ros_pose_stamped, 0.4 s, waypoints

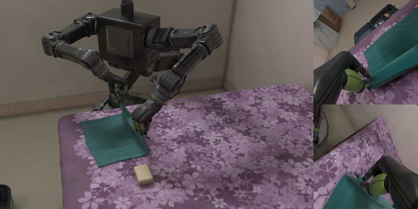R 389 199 86, 20 26 -94, -79 61 0, 0, tips 14 38 125, 16 53 126, 6 45 63, -10 43 56, -22 42 51. L 538 397 89, 7 4 -100, -80 60 -3, 0, tips 15 -34 125, 17 -48 125, 6 -45 63, -10 -43 56, -22 -42 51. Camera 1399 933 861, -74 -41 -54, -49 87 1
right_pose: {position: {x: 0.3893, y: 0.1989, z: 0.0863}, orientation: {x: -0.437, y: 0.884, z: 0.074, w: 0.149}}
right_gripper: {position: 0.0000}
right_thumb: {thumb_x: 0.0144, thumb_y: 0.0384, thumb_z: 0.1246}
right_index: {index_x: 0.0163, index_y: 0.0534, index_z: 0.1261}
right_middle: {middle_x: 0.0062, middle_y: 0.0448, middle_z: 0.0627}
right_ring: {ring_x: -0.0100, ring_y: 0.0428, ring_z: 0.0560}
right_little: {little_x: -0.0218, little_y: 0.0417, little_z: 0.0511}
left_pose: {position: {x: 0.5378, y: 0.3966, z: 0.0886}, orientation: {x: -0.449, y: 0.893, z: 0.003, w: 0.042}}
left_gripper: {position: 0.0000}
left_thumb: {thumb_x: 0.0150, thumb_y: -0.0339, thumb_z: 0.1252}
left_index: {index_x: 0.0172, index_y: -0.0480, index_z: 0.1246}
left_middle: {middle_x: 0.0062, middle_y: -0.0448, middle_z: 0.0630}
left_ring: {ring_x: -0.0099, ring_y: -0.0427, ring_z: 0.0560}
left_little: {little_x: -0.0217, little_y: -0.0420, little_z: 0.0510}

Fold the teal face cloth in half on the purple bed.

right_pose: {position: {x: 0.4567, y: 0.1502, z: 0.0610}, orientation: {x: -0.438, y: 0.883, z: 0.073, w: 0.152}}
right_gripper: {position: 0.0007}
right_thumb: {thumb_x: 0.0193, thumb_y: 0.0724, thumb_z: 0.1070}
right_index: {index_x: 0.0243, index_y: 0.0165, index_z: 0.1051}
right_middle: {middle_x: 0.0062, middle_y: 0.0445, middle_z: 0.0633}
right_ring: {ring_x: -0.0101, ring_y: 0.0430, ring_z: 0.0558}
right_little: {little_x: -0.0212, little_y: 0.0409, little_z: 0.0516}
left_pose: {position: {x: 0.6011, y: 0.3504, z: 0.0627}, orientation: {x: -0.450, y: 0.892, z: 0.002, w: 0.046}}
left_thumb: {thumb_x: 0.0196, thumb_y: -0.0713, thumb_z: 0.1069}
left_index: {index_x: 0.0242, index_y: -0.0157, index_z: 0.1045}
left_middle: {middle_x: 0.0062, middle_y: -0.0438, middle_z: 0.0643}
left_ring: {ring_x: -0.0100, ring_y: -0.0430, ring_z: 0.0559}
left_little: {little_x: -0.0211, little_y: -0.0412, little_z: 0.0517}
